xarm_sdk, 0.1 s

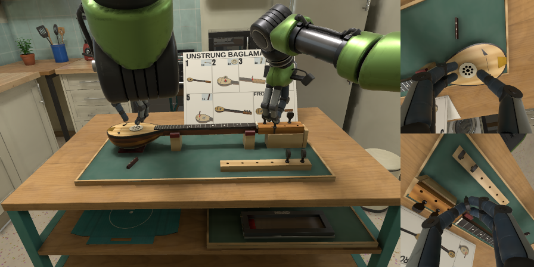R 547 -4 1018, -4 6 -100, -75 65 7, 3, tips 0 -10 144, 12 10 146, -12 10 146. L 598 411 1005, 0 0 -100, 35 94 0, 34, tips 0 26 145, 12 -25 146, -12 -25 147. Base. Camera -102 162 1289, 90 6 -44, 4 -100 -5
right.set_servo_cartesian([547.0, -3.8, 1018.0, 176.2, 0.9, -131.1])
right.set_gripper_position(18)
right.move_thumb(0.0, -9.8, 144.1)
right.move_index(11.5, 9.9, 145.7)
right.move_middle(-11.5, 10.1, 145.9)
left.set_servo_cartesian([598.5, 410.6, 1005.1, -179.9, -0.1, 159.3])
left.set_gripper_position(229)
left.move_thumb(0.0, 26.1, 145.4)
left.move_index(11.5, -25.0, 146.4)
left.move_middle(-11.5, -24.9, 146.6)
base.move(0.0, 0.0, 0.0)

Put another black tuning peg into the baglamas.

right.set_servo_cartesian([559.0, -6.8, 1022.3, 175.8, 1.2, -121.6])
right.set_gripper_position(0)
right.move_thumb(0.0, -6.8, 143.1)
right.move_index(11.5, 6.3, 144.2)
right.move_middle(-11.5, 6.1, 143.9)
left.set_servo_cartesian([598.5, 410.4, 1005.1, -179.9, -0.1, 159.3])
left.set_gripper_position(228)
left.move_thumb(0.0, 26.2, 145.4)
left.move_index(11.5, -25.1, 146.4)
left.move_middle(-11.5, -25.1, 146.5)
base.move(0.1, 0.1, 0.0)
